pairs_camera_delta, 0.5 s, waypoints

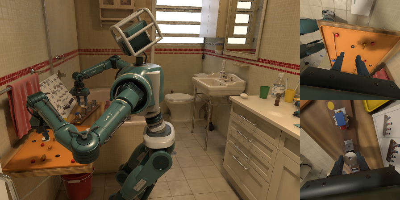R -484 28 1499, 1 88 48, -99 -5 11, 39. L -438 165 931, -3 78 63, -100 0 -4, 36. Base. Camera 590, 2 -95 -30

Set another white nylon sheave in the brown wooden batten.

R: position x=-1 y=+10 z=+9 grip=-5 | L: position x=+0 y=+0 z=+0 | base forward=+0 left=+0 turn_left=+0.0
